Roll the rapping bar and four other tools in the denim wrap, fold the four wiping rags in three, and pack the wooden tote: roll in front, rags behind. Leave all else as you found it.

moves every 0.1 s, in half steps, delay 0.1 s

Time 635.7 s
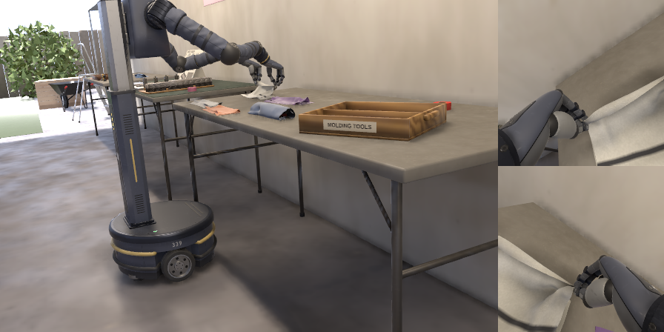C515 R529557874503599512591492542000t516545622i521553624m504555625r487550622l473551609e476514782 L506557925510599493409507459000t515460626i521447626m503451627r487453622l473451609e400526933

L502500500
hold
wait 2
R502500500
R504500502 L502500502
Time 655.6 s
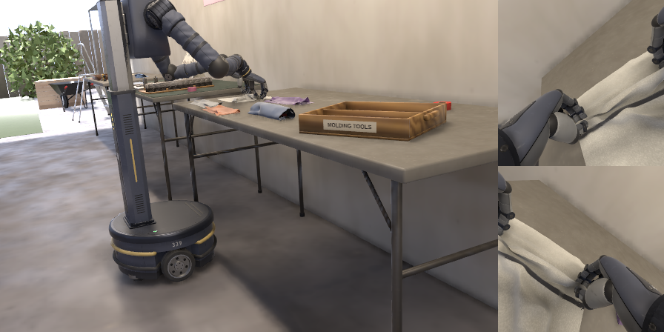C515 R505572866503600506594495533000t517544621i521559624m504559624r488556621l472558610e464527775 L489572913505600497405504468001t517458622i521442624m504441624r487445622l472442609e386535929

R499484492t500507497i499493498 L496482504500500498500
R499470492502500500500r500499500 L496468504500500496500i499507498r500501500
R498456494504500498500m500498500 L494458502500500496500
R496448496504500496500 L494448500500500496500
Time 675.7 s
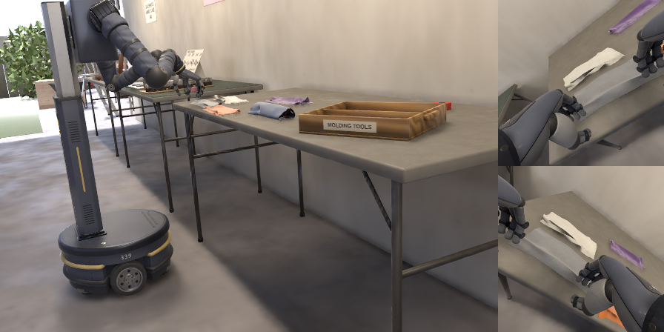C515 R427560835498600508591498541026t515526624i521567626m504567625r488568621l472569610e403530741 L410560874504600493409501459026t515474624i521433625m504433625r487432622l472430609e317542897

R563504507500506500500i500499500r500499500 L567504511500504498500t500499500m500501500r500501500l500501500
R561504508500504500500 L567504509500506498500
R561504508500504500500 L563504509500506500500
R553508508502504500500 L559506508500504500500
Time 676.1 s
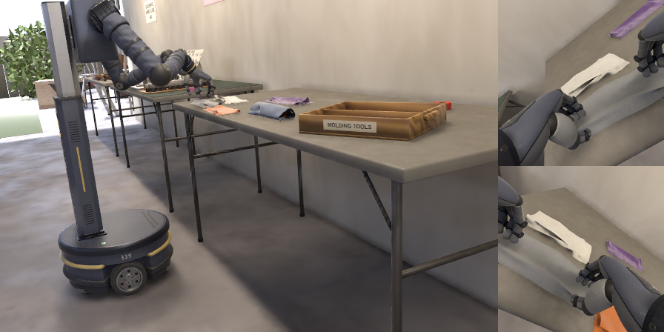C515 R441561836498600508593499537025t515527624i521566626m504567625r488567621l472569610e406528744 L424561876504600493407501462025t515473624i521433625m504433625r487433622l472431609e327540896

R545514507502504500500e513492511 L551510508500504498500
R528520502 L534520506
R514524499500502498500 L516526505
R504526498 L506528502
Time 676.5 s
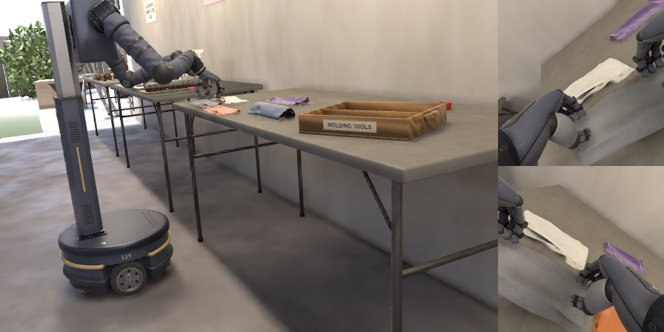C515 R450564838498600509594499535024t515527624i521566626m504567625r488567621l472569610e409527746 L435564878504600492406501465024t515473624i521433625m504434625r487433622l472431609e335538895

R500526500 L502528500
R500520502 L500522500
R500514502 L500512500
L500506502
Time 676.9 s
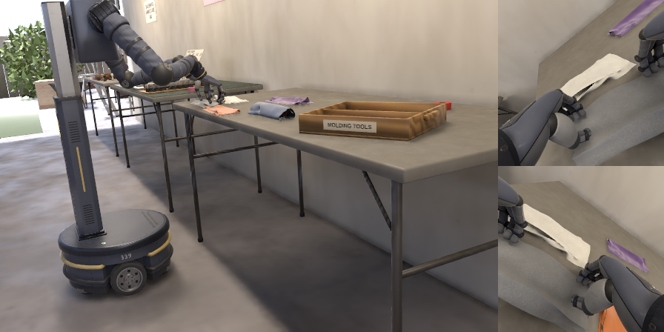C515 R451569838499600509594498535024t515527624i521566626m504567625r488567621l472569610e407528746 L436569878504600492406502465024t515473624i521433625m504434625r487433622l472431609e334539894

hold
L500500500
hold
hold
R500500500 L500500500
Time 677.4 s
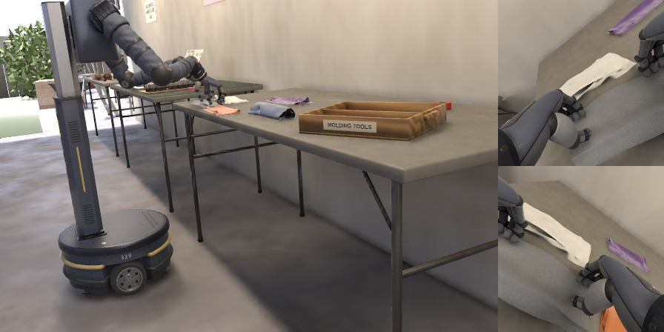C515 R451570838499600509594498535024t515527624i521566626m504567625r488567621l472569610e407528746 L436570878505600493406502465024t515473624i521433625m504434625r487433622l472431609e334539894

R500502500 L500502500
hold
R500504502 L500504500
hold
R500502500 L500502498
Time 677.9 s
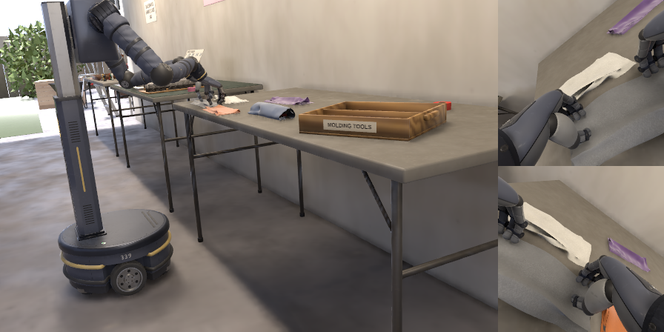C515 R451571838499600509594498535024t515527624i521566626m504567625r488567621l472569610e407529747 L436571878505600493406502465024t515473624i521433625m504434625r487433622l472431609e334539894

R500502500 L500502498
R498504498 L498504498
R488504495500498500500 L486504495
R475502492 L471502490500498500500
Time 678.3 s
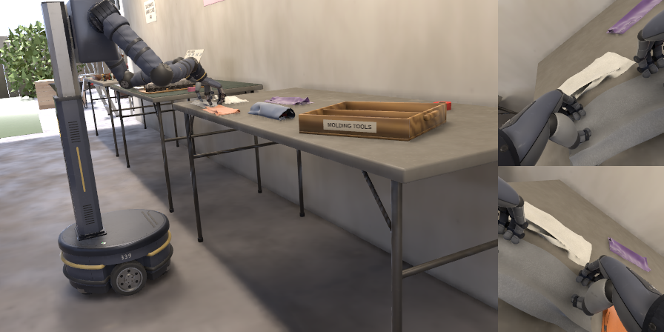C515 R451571838499600509594498535024t515527624i521566626m504567625r488567621l472569610e407529747 L436571878505600492406502465024t515473624i521433625m504434625r487433622l472431609e334539894

R465502487500496500500 L459502485500496500500
R461504485500494500500 L453504481500494500500t500501500
R457504483500494500500 L449504482500494500500t500502500
R455502483500496502500 L448504480500494502500
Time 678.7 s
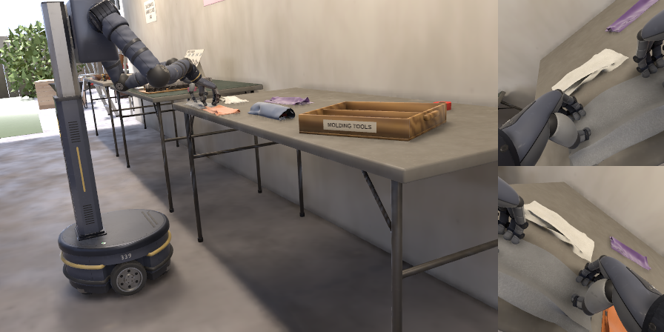C515 R443571835499600509592498538024t515528624i521566626m504567625r488567621l472569610e404530743 L427571874505600493408502462023t515471624i521433625m504434625r487433622l472431609e328542893

R455504481498496502500 L448504480500494502500
R459504483498494500500 L450504480m500499500
R463504487500494500500t500498501 L457504483500496500500t499502501
R471504488 L465504487
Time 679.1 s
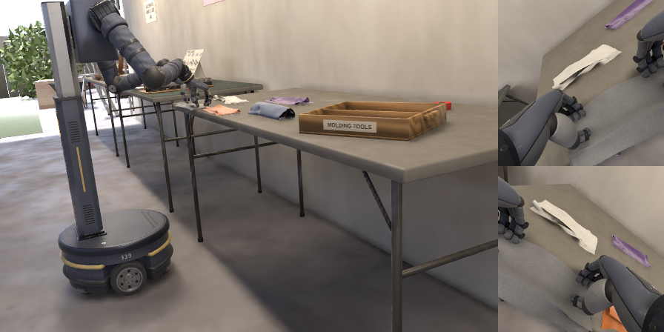C515 R434571831498600508591498541023t515528624i521566626m504567625r488567621l472569610e401530737 L417571870506600493409502459024t515472624i521433625m504433625r487433622l472431609e319544891

R481504493 L479504493500498502500t499503501
L492504499
hold
R500504500m499499500
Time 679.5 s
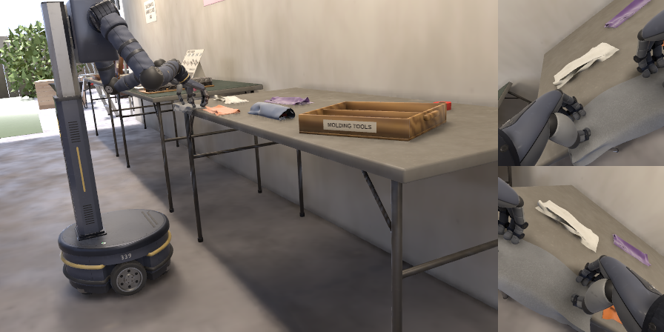C515 R431571830498600509591498542024t515528625i521566626m504567625r488567621l472569610e399531735 L413571869505600493410502457024t515472624i521433625m504433625r487433622l472431609e315545890

hold
Rt500497500 Lt500504500
hold
hold
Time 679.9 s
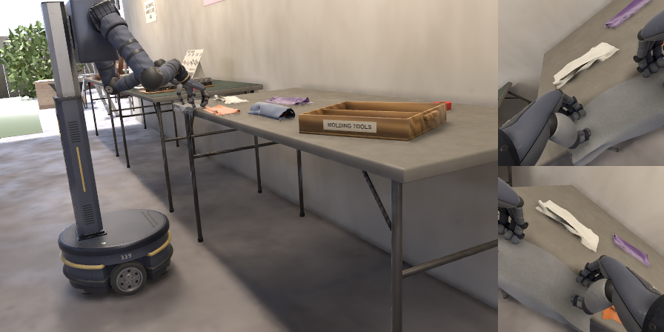C515 R431571830498600509591498542024t515527624i521566626m503566625r488567621l472569610e399531735 L413571869505600493410502457025t515473624i521433625m504433625r487433622l472431609e315545890

Rm501500501 L500504500t500503501
Rm501501501 Lt500501500i500501500r500503500l500503500
Lt501495499i500503499m500501499r500505500l500505500
Rt499499500 Lt501491498i500505499m500503499r500505500l500505500
Lt501491498
hold
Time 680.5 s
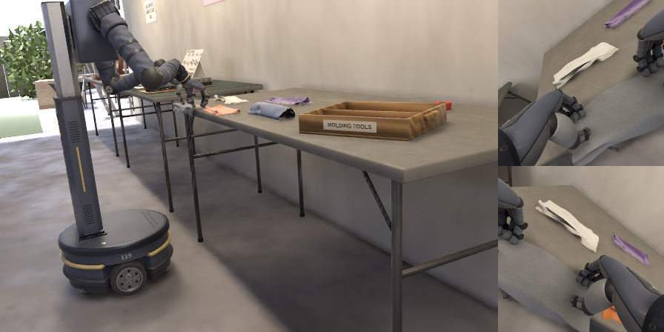C515 R431571830498600509591498542025t515526624i521566626m504566625r488567621l472569610e399531735 L413572869505600493409502458019t515470623i521436625m504434624r487437622l472435609e315545890

Lt500498500r500502500l500501500
Rm500502500 Lt500502501m500500501l500502500
Lt499503501i500499500r500502500
Rt499500500 Lt499503501i500499501
Lt499503501l500501500
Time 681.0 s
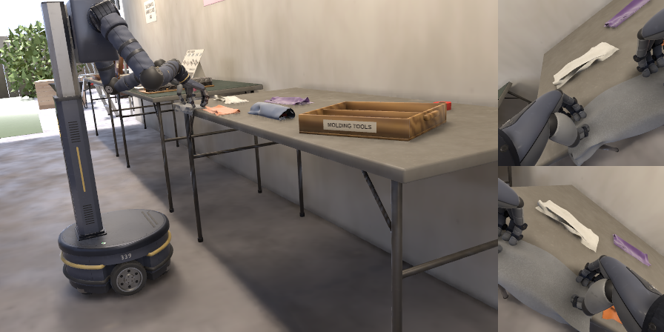C515 R431571830498600509591498542025t515526624i521566626m504566625r488567621l472569610e399531735 L413572869505600493409502458014t516466623i521438624m504436624r487440622l472438609e315545890

Lt500503501r500501500
Lm500500501l500501500
Lr500501500
R502502500i500501500m500502501r500501500 Lr500501500
R500496500500498498500 L498496500500500498500t500503501i500499500r500499500l500498500
R500488498504498496500t500497501i500502500m500504501r500502500l500502500 L496488500502500494500t499505501i500497500m500497500r500494500l500494500
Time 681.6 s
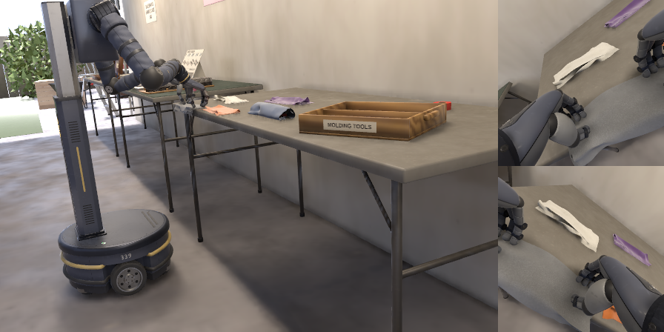C515 R431571830498600509591498542025t515527624i521566626m504567625r488567621l472569610e399531735 L413571869505600493409502458016t516468624i521437625m504436625r487441622l472439609e315545890

R498474494507500491500m500502500 L494474500503500488500t499506500i500495500m500495500r500491500l500492500
R493462492509500485500t500496500i500504500m500503500r500504500l500504500 L492464497505500484500m500497500l500493500
R487464491511500481500 L488464495509500479500t500506500i500494500m500495500r500492500l500492500
R483472487510500477500 L481472493510500477500t500503500i500497500m500497500r500496500l500495500
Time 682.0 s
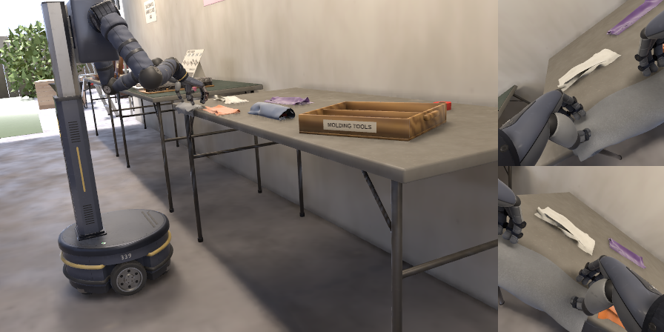C515 R431566829504599513590491543031t515524625i521569626m504570626r488569621l472572610e398530732 L412567869513599495410510458026t515474624i521433625m504432625r487433622l472432609e312545890

R477484486512500475500t501496500i500505500m500504500r500505500l500505500 L475484490510500475500t500507500i500494500m500493500r500493500l500493500
R471492486512500473500t501497500i500503500m500502500r500503500l500503500 L471492486512500473500t500503500i500497500m500497500r500497500l500497500
R467496486512500473500t500493500i500507500m500506500r500507500l501507500e459502465 L469496486512500473500t500508500i500493500m500493500r500493500l500493500
R467496486514500473500t500497500i500502500m500502500r500502500l501502500e459500467 L469496486512500473500t500503500i500497500m500497500r500497500l500497500e437492495
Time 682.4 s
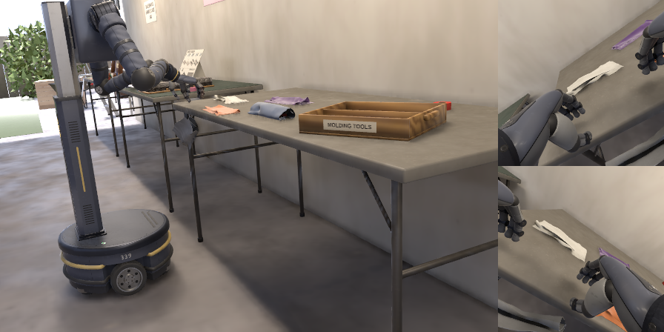C515 R427562827522595521587471541039t515520625i521574626m504574626r488575622l472577610e391531725 L408562867531595503413529459038t515480624i521427625m504426625r487426622l472424609e301545889

R469498486514500473500t500492500i500507500m500508500r500507500l500507500 L469496486512500473500t500508500i500492500m500492500r500492500l500492500
R471500486514500473500t500498500i500502500m500502500r500502500l500502500 L469498484514500471500t500503500i500497500m500497500r500497500l500497500
R471504486512500473500t500492500i500508500m500508500r500508500l500508500 L471504486514500471500t500509500i500492500m500492500r500492500l500492500
R473510486512500471500t500498500i500503500m500502500r500502500l500502499 L471510486514500473500t500503500i500497500m500498500r500497500l500498500
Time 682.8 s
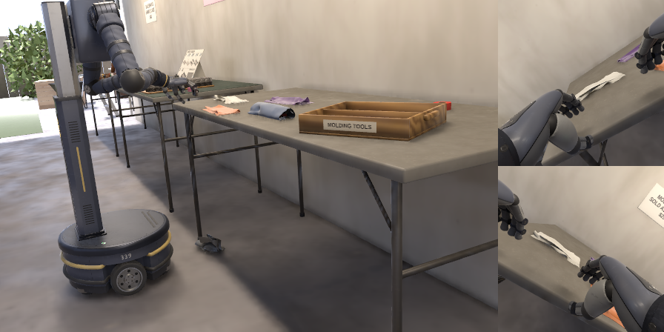C515 R421561824540586531579451537051t515514625i521580626m504580626r488581622l472583610e382531719 L402561864549586512422550463051t515486624i521420625m504420625r487419622l472417609e287544887

R475518488514500471500t500491500i500509500m500509500r500509500l501505499 L473518488512500473500t501509500i500491500m500491500r500491500l501495499
R475524488514500473500t500497500i500503500m500503500r500503500l500502499 L475524488512500473500t501503500i500497500m500497500r500497500l500498499e465490489
R477526488512500473500t500490500i500509500m500510500r500510500l500507498 L477528488514500473500t500509500i500491500m500491500r500491500l500491497
R479528489512500471500t500495499i500504499m500504499r500504500l500504499 L477530490514500471500t500503500i500497500m500497500r500497500l500499500
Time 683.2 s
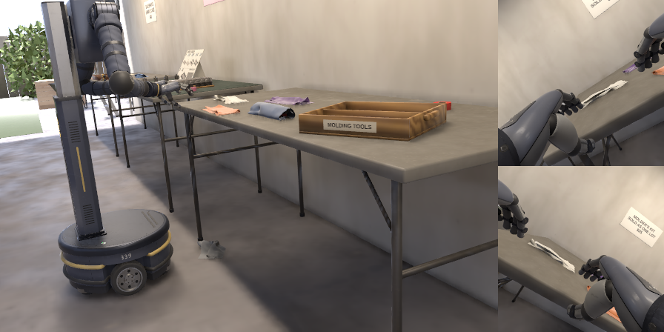C515 R415564822556573538567432531065t515507625i521587626m504587626r487588622l473588609e372532715 L397564862565573519433568469066t515494624i521412626m504412626r487412622l473412609e277541883

R483534493512500473500t500492499i500508499m500508499r500508500l500507498 L481532491512500473500t500508500i500493500m500492500r500492500l501496499
R488536495512500477500t500495500l500505498 L490534497510500475500t500504500i500497500m500496500r500497500l500498500
R500534500511498481500i500504500 L502532502509500479500t500505500i500496500m500496500r500496500l500495498
R512532505507498485500 L514530505507500485500t500502500
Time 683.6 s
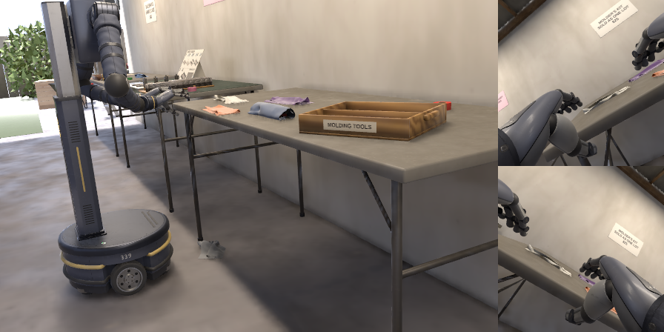C515 R412570820569557544552418525081t515499624i521595625m504595625r487596622l473595607e368534717 L393570860578557526448582476080t515501624i521406626m504405626r487405622l473406607e277541884

R525522510503500492500 L525520510503500492500
R531510514502502496500 L531510514502500496500
R527502512 L525504512
R517502509 L517502509
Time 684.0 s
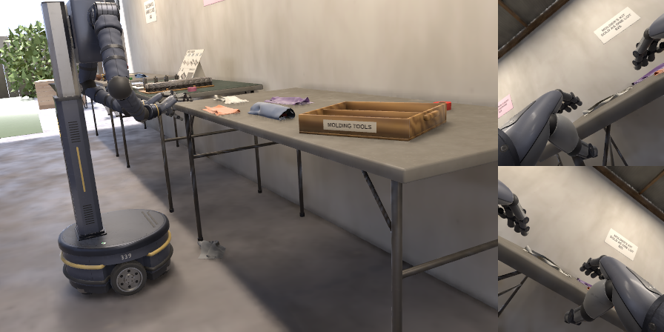C515 R417574822573550546546414522084t515497625i521596625m504596625r487597622l473595607e370537722 L398574862582550527455587479084t515503624i521404626m504404626r487404622l473404606e284543885

hold
R502500500 L502500502
L500500500
hold
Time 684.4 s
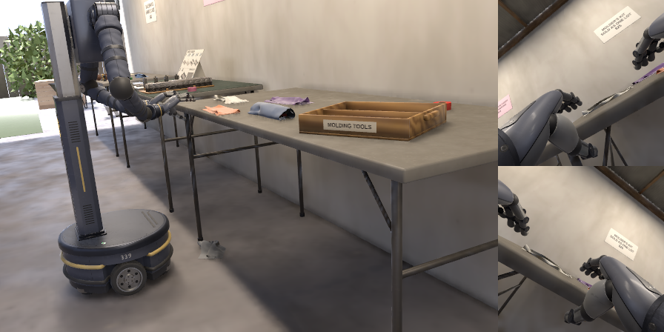C515 R419575823573550546546414521084t515497625i521596625m504596625r487597622l473595607e371537723 L400575863582550527455587479084t515503624i521404626m504404626r487403622l473404606e285544885

B499500500
B492500500
B478500500
B462500500
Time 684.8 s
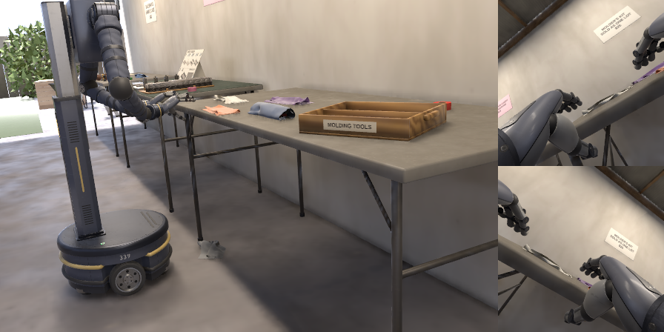C515 R418575822573551546546414522084t515497625i521596625m504596625r487597622l473595607e370537722 L399575863582550527454586479084t515503624i521404626m504404626r487403622l473404606e284544884

B451500500
B444500500
R498498500 B442500500
B446500500
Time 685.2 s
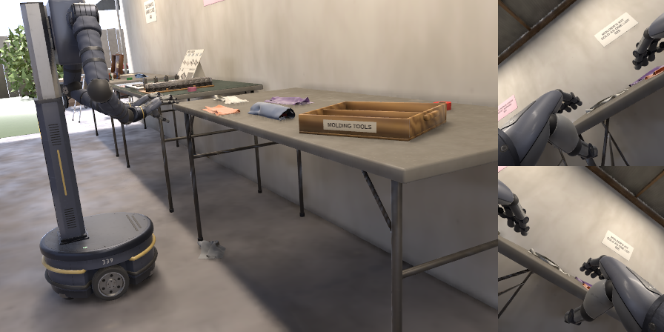C515 R397575813573550546546414522084t515498625i521596625m504596625r487597622l473595607e352537714 L379574853582550527455587479084t515503624i521404626m504404626r487403622l473404606e267544876

B455500500
B468500500
B484500500
hold
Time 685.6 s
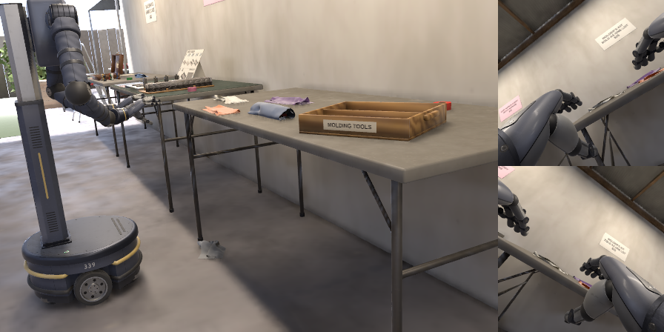C515 R381574806573550546545413521084t515497625i521596625m504596625r487597622l473595607e335537706 L363574846582549527455587479084t515503624i521404626m504404626r487403622l473404606e249544868

hold
hold
hold
hold
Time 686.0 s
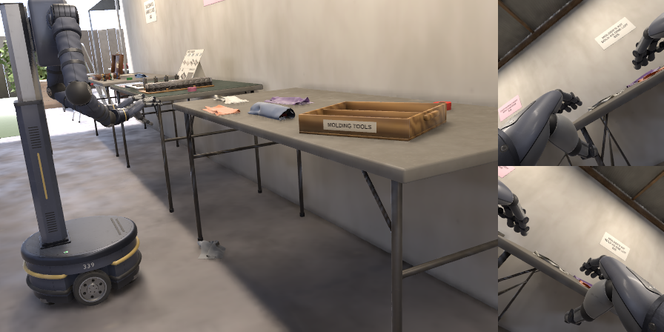C515 R382575806573550546546414522084t515497625i521596625m504596625r487597622l473595607e334537706 L364575847582550527455587479084t515503624i521404626m504404626r487403622l473404606e248544868

hold
hold
R502500502498500504500i500499500 L502500504498500504500t500499500
R504498502497500508500r500498500l499501500 L502496506497500508500i500499500r500501499l499500500
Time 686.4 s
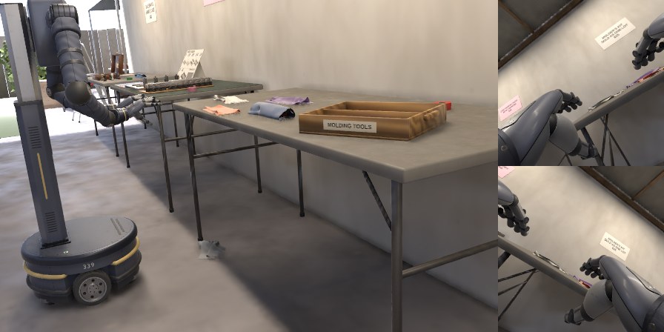C515 R382575806573551546546414522084t515497625i521596625m504596625r487597622l473595607e334537706 L363575846582550527454586479084t515503624i521404626m504404626r487403622l473404606e248544868

R508494503491500517500t500505501i500496501m500498501 L505494510493500517500t500494501i500502500m500501500
R513492507488500523500t500502500i500497500m500497500r500497500l500499500 L509492513490500523500t500497500m500503500r500502500l500501501
R517492509488500527500t500502500m500499500 L513492515488500527500t500497500i500501500m500501499r500502500
R517492511486502527500t500506500i500496500m500498499r500497500l500498501 L513492515486500529500t500492501i500503501m500502500r500503500l500501501
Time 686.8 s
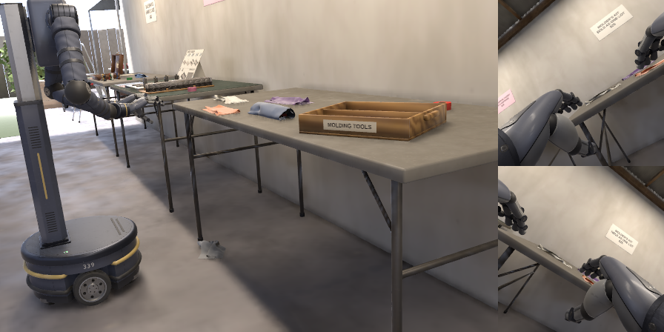C515 R384574807565563542557423527078t515500625i521593626m504594625r487594622l472595607e334536704 L365574849575562524443578474078t515499625i521406626m504406626r487405621l472405607e246543867

R517492511486502527500t500499500i500499500m500499500r500498500 L513490517486500529500t500499500i499500500
R517490511486500529500t500504500i500497500m500497500r500497500l500498501 L513490517486500529500t500495500i500503500m500502500r500503500l500503501
R517490511486500529500t500500499i500499500m500497500l500499500 L515492519488500529500t500502499i500500499m500503500
R517492511486500529500t500502500i500499500m500499500r500497500l500498501 L515494517488500531500t500500499i500502500m500504500r500503500l500501500
